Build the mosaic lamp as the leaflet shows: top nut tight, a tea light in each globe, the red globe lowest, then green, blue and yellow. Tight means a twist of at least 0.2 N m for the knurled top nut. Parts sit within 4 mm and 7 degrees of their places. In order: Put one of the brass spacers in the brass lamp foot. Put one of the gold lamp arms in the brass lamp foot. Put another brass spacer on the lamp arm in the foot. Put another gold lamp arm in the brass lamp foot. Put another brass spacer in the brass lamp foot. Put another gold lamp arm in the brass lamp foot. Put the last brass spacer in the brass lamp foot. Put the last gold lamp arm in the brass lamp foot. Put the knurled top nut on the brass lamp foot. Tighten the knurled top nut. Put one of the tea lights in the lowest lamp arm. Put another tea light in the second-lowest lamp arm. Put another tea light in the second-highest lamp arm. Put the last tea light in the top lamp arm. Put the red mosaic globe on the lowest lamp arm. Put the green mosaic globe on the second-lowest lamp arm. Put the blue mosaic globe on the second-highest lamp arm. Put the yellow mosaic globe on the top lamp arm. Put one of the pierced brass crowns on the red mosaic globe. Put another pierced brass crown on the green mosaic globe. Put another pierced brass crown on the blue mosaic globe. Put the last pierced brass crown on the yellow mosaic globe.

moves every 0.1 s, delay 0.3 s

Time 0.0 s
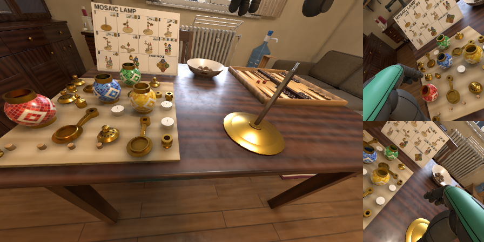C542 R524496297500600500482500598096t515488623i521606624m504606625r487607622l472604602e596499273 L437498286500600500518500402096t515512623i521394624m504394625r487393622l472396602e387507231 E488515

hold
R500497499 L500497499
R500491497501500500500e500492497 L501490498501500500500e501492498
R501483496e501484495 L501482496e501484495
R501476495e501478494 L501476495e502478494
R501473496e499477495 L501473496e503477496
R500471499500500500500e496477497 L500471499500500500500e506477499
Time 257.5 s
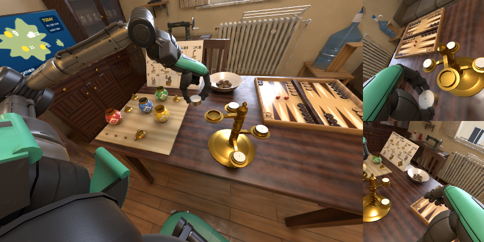C546 R609533283464592513489481598096t515488623i521606624m504606625r487607622l472604602e616540185 L508557329499600500406499466030t515477625i524432625m506431625r490458556l478458551e402530309 E535537

L508514494500503499500
L502512498
L500509500
L500507501
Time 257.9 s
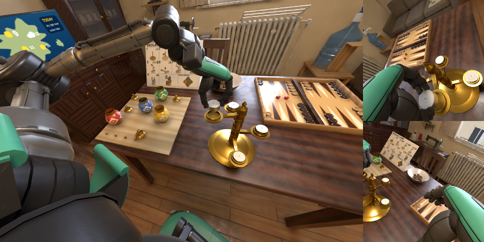C546 R609533283464592513489481598096t515488623i521606624m504606625r487607622l472604602e616540185 L519559322500600500403500478030t515477625i524432625m506431625r490458556l478458551e412525317 E535537

hold
L500501500
hold
hold
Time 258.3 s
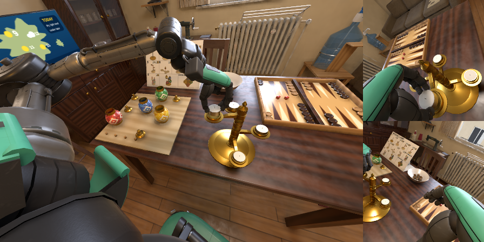C546 R609533283464592513489481598096t515488623i521606624m504606625r487607622l472604602e616540185 L520563322500600500402500478030t515477625i524432625m506431625r490458556l478458551e412526317 E535537

L499502500
L499505500499500500500
L500506499
L500506499t500489498m500505499r500499499
L500506499
L500506500
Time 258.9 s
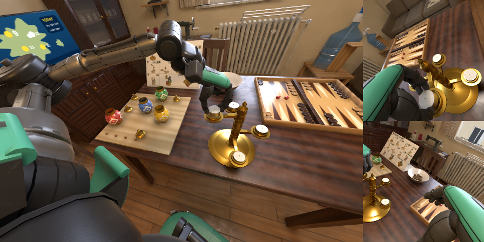C546 R609533283464592513489481598096t515488623i521606624m504606625r487607622l472604602e616540185 L520564322500600500402500478030t515477625i524432625m506431625r490458556l478458551e412527317 E535537

hold
hold
hold
Lt500492498i500504499m500503499
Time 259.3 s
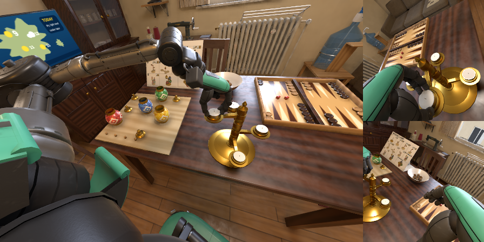C546 R609533283464592513489481598096t515488623i521606624m504606625r487607622l472604602e616540185 L520567322500600499402500478030t514477625i524432625m506432625r490457556l478458551e412527317 E535537

Lt500497500i500501500m500501500
Lt500501500i500499500m500499500
Lt500501500i500498500
Lt500501500i500498500m500497500
Lt500502500i500497500m500497501
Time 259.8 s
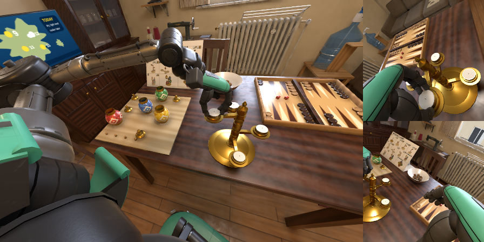C546 R609533283464592513489481598096t515488623i521606624m504606625r487607622l472604602e616540186 L520567322500600500402500478031t514478625i524432625m506432625r490457556l478458551e412528317 E535537

Lt500505500i500494500m500493501r500501501l500501501
Lt501509500i500489500m500485501r500501502
Lt501511500i500488500m500479501r500500505l501502505
L500500499m500489500r500501504l501501503
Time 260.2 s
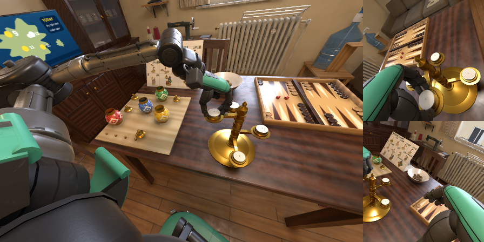C546 R609533283464592513489481598096t515488623i521606624m504606625r487607622l472604602e616540186 L520567322500600499402500478035t514480625i524429626m506431624r490457556l478458551e412528317 E535537

Lt500504500m500498500r500501507l501501505
Ll500501504
L500498500r500501504l500501504
L500494500l500500502
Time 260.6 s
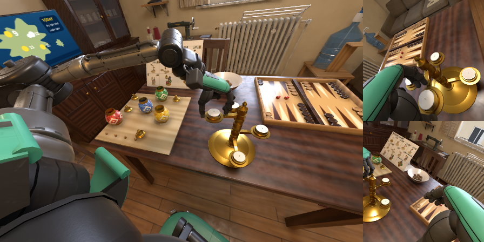C546 R609533283464592513489481598096t515488623i521606624m504606625r487607622l472604602e616540185 L520567322500600499402500478062t515491625i524416626m506412625r490458560l479460555e412528316 E535537

L499488501r500500501
L493485503
L484485506
L469489512
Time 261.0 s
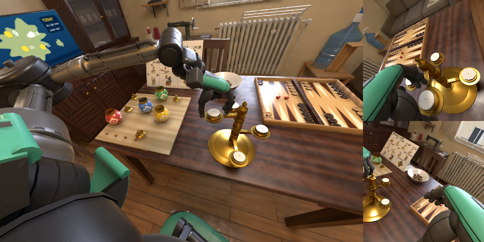C546 R609533283464592513489481598096t515488623i521606624m504606625r487607622l472604602e616540185 L520566322500600499402500478063t515492625i524415626m506414626r490460566l478461559e412527317 E535537

L457495517
L450501520
L447504520
L447505520500500501500
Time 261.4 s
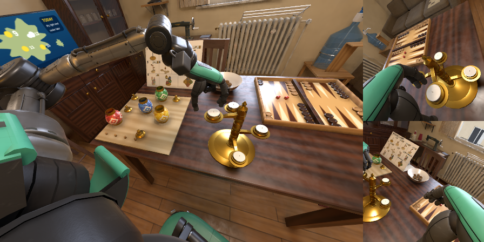C546 R609533283464592513489481598096t515488623i521606624m504606625r487607622l472604602e616540185 L513561325500600500402500478063t515492625i524415626m506414626r490460566l478461560e406528313 E535537

L447506520e477515467
Re500499499 L448507521e482516469
L448508521e486514472
L448507520e489510475
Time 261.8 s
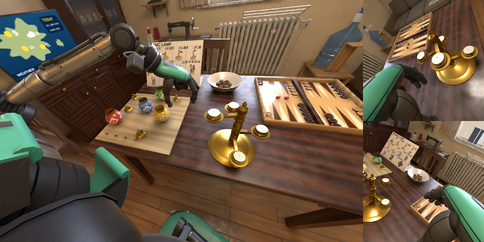C546 R609533283464592513489481598096t515488623i521606624m504606625r487607622l472604602e616540185 L491562333500600500402500478063t515492625i524415626m506414626r490460566l478461560e393534298 E535537

L448510519e491509478
L448509520e494508482
L448509521
L449510521
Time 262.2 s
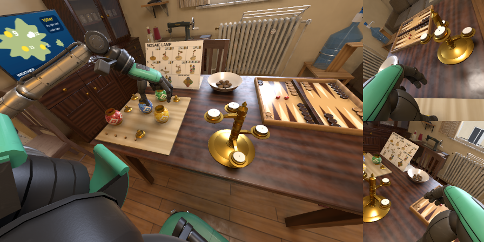C546 R609533283464592513489481598096t515488623i521606624m504606625r487607622l472604602e616540185 L469565342500600500402500478063t515492625i524415626m506414626r490460566l478461560e386540285 E535537

L449511520
L449511519e500504496
L449512519
L449512520
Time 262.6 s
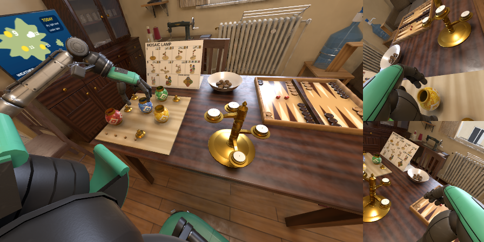C546 R609533283464592513489481598096t515488623i521606624m504606625r487607622l472604602e616540185 L447569351500600499402500478063t515492625i524415626m506414626r490460566l478461560e384542279 E535537

L450512519
L451513519
L452515519
L453517519e507497518
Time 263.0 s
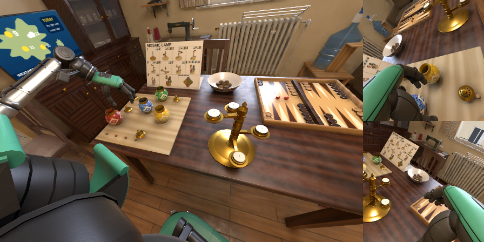C546 R609533283464592513489481598096t515488623i521606624m504606625r487607622l472604602e616540185 L425575359500600499402500478063t515492625i524415626m506414626r490460566l478461560e384543278 E535537

L458518517
L470519513501500501500
L483518507
L493511503
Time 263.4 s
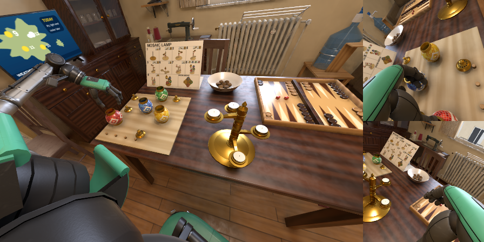C546 R609533283464592513489481598096t515488623i521606624m504606625r487607622l472604602e616540185 L404581367501600499402500478063t515492625i524415626m506414626r490460566l478461560e386541284 E535537

hold
hold
hold
L500507500
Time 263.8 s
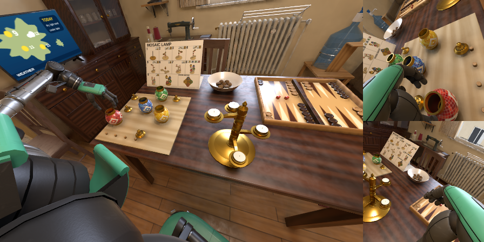C546 R609533283464592513489481598096t515488623i521606624m504606625r487607622l472604602e616540185 L395588371500600500402500478063t515492625i524415626m506414626r490460566l478461560e388540289 E535537

L500515500
L500517500
L500514501
L500508500
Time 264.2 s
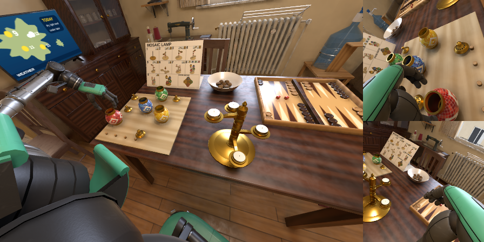C546 R609533283464592513489481598096t515488623i521606624m504606625r487607622l472604602e616540185 L395589371500600500402500478063t515492625i524415626m506414626r490460566l478461560e388540289 E535537

hold
hold
hold
Lt500497500i500505500m500505500
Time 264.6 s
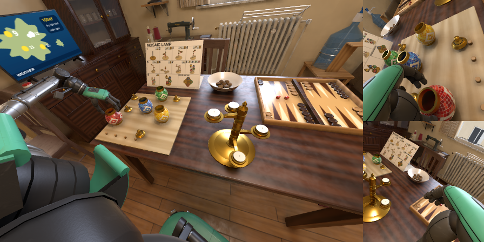C546 R609533283464592513489481598096t515488623i521606624m504606625r487607622l472604602e616540185 L395595371500600500402500478063t515492625i524415626m506414626r490460566l478461560e388541289 E535537

hold
Li500505500m500505500
Lt500497500i500505500m500505500
Li500505500m500505500
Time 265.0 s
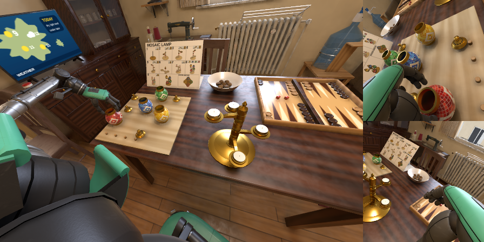C546 R609533283464592513489481598096t515488623i521606624m504606625r487607622l472604602e616540185 L395595371500600500402500478058t515491625i524418626m506417626r490460566l478461560e388541289 E535537

Lt500497500i500506500m500505500
Lt500496500i500506500m500505500
Lt500496500i500506500m500506500
Lt500500499i500501500m500506500
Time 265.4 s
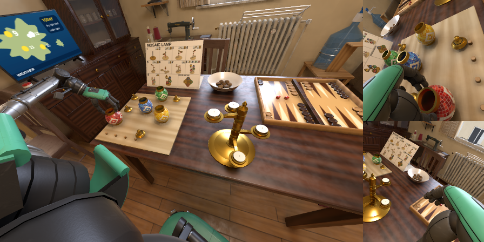C546 R609533283464592513489481598096t515488623i521606624m504606625r487607622l472604602e616540185 L395595371500600500402500478049t515488625i524424626m506423626r490460566l478461560e388541289 E535537

Lt500495499i499503499m500502499
Lt501485498i499507498m500505498r500500498l501500498
Lt502475496i499511498m500508497r500500497
Lt502473495i499513497m500511496r500500497l501500497
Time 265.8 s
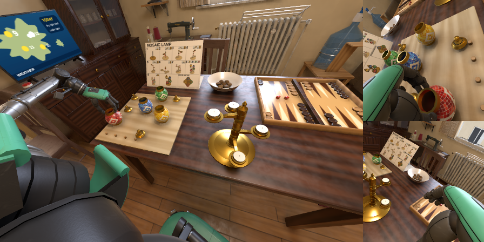C546 R609533283464592513489481598096t515488623i521606624m504606625r487607622l472604602e616540185 L395595371500600500402500478044t515488624i524428626m506428626r490460566l478461560e388541289 E535537

L500499500i498514497m500512496r500500497
L500498500r500500497l501500497
L500496500t502474494r500500497
L500494499r500500497l500500498
L500491499r500499497l500500498
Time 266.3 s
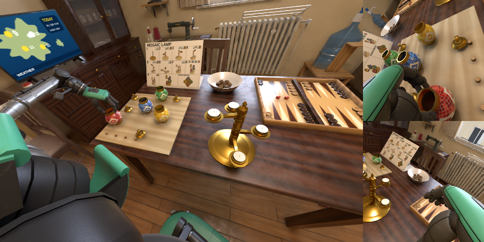C546 R609533283464592513489481598096t515488623i521606624m504606625r487607622l472604602e616540185 L395595371500600500402500478041t515485624i525429625m506428625r490460563l479461556e388541289 E535537

L500488500
L500485500r500499498l500499498
L500484500
L500487499
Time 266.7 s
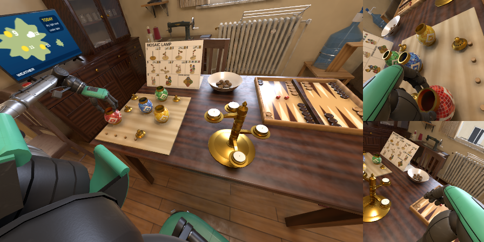C546 R609533283464592513489481598096t515488623i521606624m504606625r487607622l472604602e616540185 L395593371500600500402500478041t515484624i524429626m506428625r490460559l479461553e388540289 E535537

L500491499r499499499l500499499
hold
hold
Lr500499499l500499500
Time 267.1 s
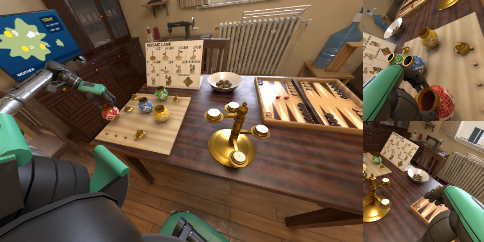C546 R609533283464592513489481598096t515488623i521606624m504606625r487607622l472604602e616540185 L395587371500600500402500478041t515484624i524429626m506428625r490459557l479460552e387540288 E535537

hold
L502495497
L505487490
L513480482500501500500
L524477474e491509475
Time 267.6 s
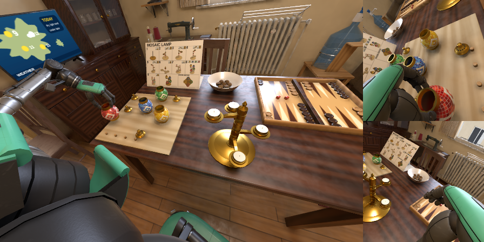C546 R609533283464592513489481598096t515488623i521606624m504606625r487607622l472604602e616540185 L395586371500600500402500478041t515484624i524429626m506428625r490458556l478458551e387540288 E535537

L533477470499502500500e492511473
L538478468499502499500e494511476
L541479469499502499500e495507478
L543479470500502499500e496504481
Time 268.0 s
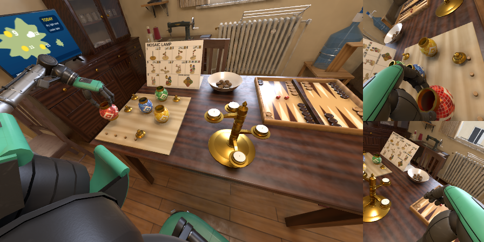C546 R609533283464592513489481598096t515488623i521606624m504606625r487607622l472604602e616540185 L401579364499600500402499479041t515484624i524429626m506428625r490457556l478458551e385542281 E535537

L544481470499502499500e497503485
L545482471499502499500e499503491
L546483473499502499500e499502494
L547483473499502499500e500500499
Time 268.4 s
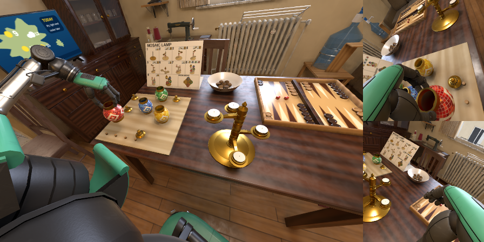C546 R609533283464592513489481598096t515488623i521606624m504606625r487607622l472604602e616540185 L418571351499600500402499481041t515484624i524429626m506428625r490457556l478458551e382545271 E535537

L548485473499502499500e500500502
L548485474499503499500e501497508
L548486475e502496512
L549485476499502499500e503494518
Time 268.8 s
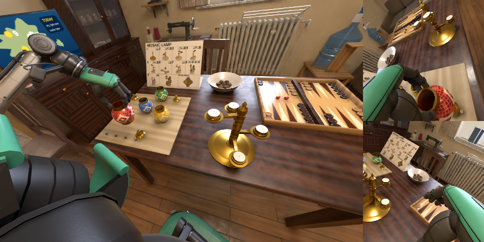C546 R609533283464592513489482598096t515488623i521606624m504606625r487607622l472604602e616540185 L437564339499600499401499484041t515484624i524429626m506428625r490457556l478458551e382546268 E535537

L549486476500502499500e504492521
L549488476499502499500e506491525
L549488477499502499500
L550489477500502499500
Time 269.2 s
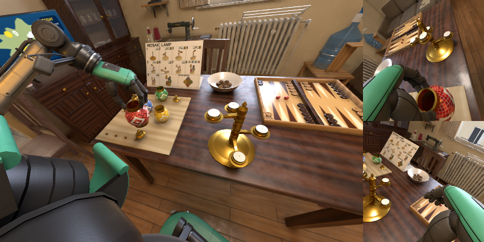C546 R609533283464592513489481598096t515488623i521606624m504606625r487607622l472604602e616540185 L457557328499600499401499487041t515484624i524429626m506428625r490457556l478458551e382544273 E535537

L551490477500502499500
L551491478499502499500
L551492479499503499500
L552494480
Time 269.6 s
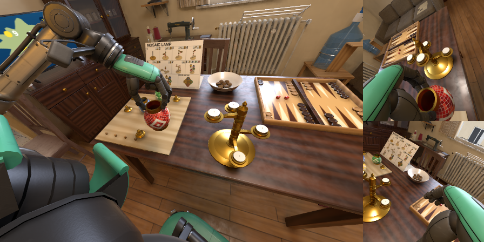C546 R609533283464592513489481598096t515488623i521606624m504606625r487607622l472604602e616540185 L480552317499600499400499490041t515484624i524429626m506428625r490457556l478458551e388537289 E535537

L552496480500502499500
L553498481500502499500e544478538
L553501483500502499500
L553505485500502499500
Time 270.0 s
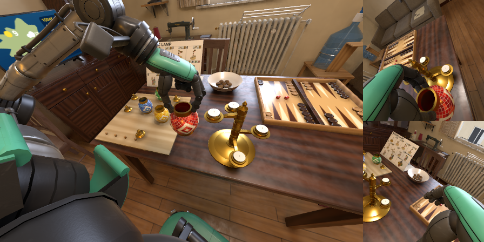C546 R609533283464592513489481598096t515488623i521606624m504606625r487607622l472604602e616540185 L499549309499600498400499493041t515484624i524429626m506428625r490457556l478458551e397530304 E535537

L552514488499502499500
L549524492e547493521
L540532496500501499500e538499514
L526537500e524507509
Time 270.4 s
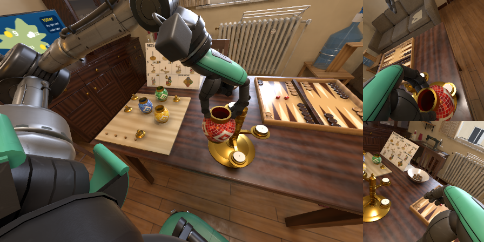C546 R609533283464592513489481598096t515488623i521606624m504606625r487607622l472604602e616540185 L521550301499600498400499497041t515484624i524429626m506428625r490457556l478458551e417522319 E535537

L514536503e512510505
L505529503
L501521502
L500515501
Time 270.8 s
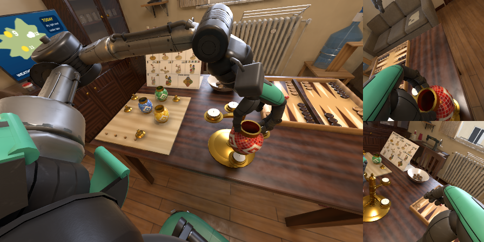C546 R609533283464592513489481598096t515488623i521606624m504606625r487607622l472604602e616540185 L538563298499600497400499499041t515484624i524429626m506428625r490457556l478458551e433521326 E535537

L501511501
L500508501
L500506500
hold
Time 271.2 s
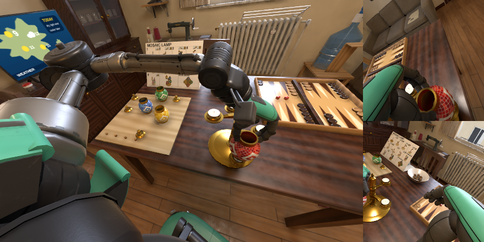C546 R609533283464592513489481598096t515488623i521606624m504606625r487607622l472604602e616540185 L540573299500600497400500499041t515484624i524429626m506428625r490457556l478458551e434525327 E535537

hold
hold
L500501500
L500504501
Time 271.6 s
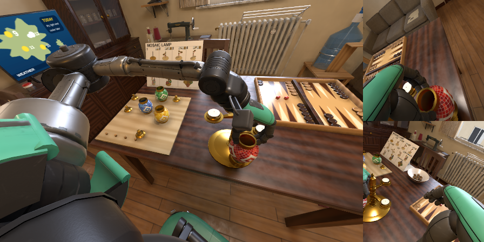C546 R609533283464592513489481598096t515488623i521606624m504606625r487607622l472604602e616540185 L540576299500600497400500498041t515484624i524429626m506428625r490457556l478458551e435526327 E535537

L499508501t501474495
L499509500
L499509499
L500508500
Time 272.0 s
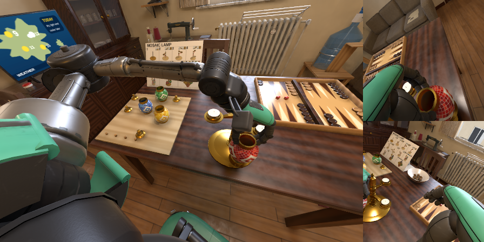C546 R609533283464592513489481598096t515488623i521606624m504606625r487607622l472604602e616540185 L540577299500600497400500498041t515484624i524429626m506428625r490457556l478458551e435527327 E535537

L500507500
L500506499
L500503499
hold
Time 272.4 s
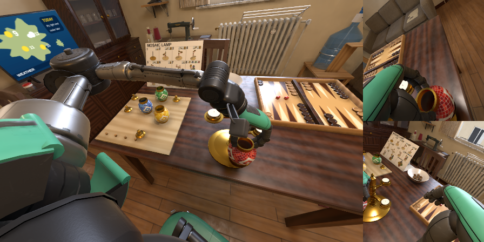C546 R609533283464592513489481598096t515488623i521606624m504606625r487607622l472604602e616540185 L539581300500600497400500498041t515485625i524429626m506428625r490457556l478458551e434528327 E535537

hold
L500500500t501487498i499507498m500506498
Lt501500500i500501500m500501500
Lt500501500i500499500m500499500
Lt500501500i500498500m500498500
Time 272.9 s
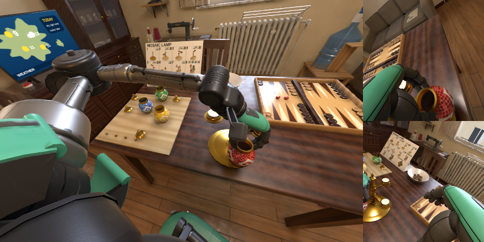C546 R609533283464592513489481598096t515488623i521606624m504606625r487607622l472604602e616540185 L540582299500600497400500498042t515485625i524429625m506428625r490457556l478458551e435529327 E535537

Lt500501500i500498500m500498500
Lt500502500i500497500m500497500
Lt500506500i500490500m500491500r500500503l501502502
Lt500507500i500488500m500489500r500501504l500501503
Lt500503500r500502507l501502506
Li499497500l500501504
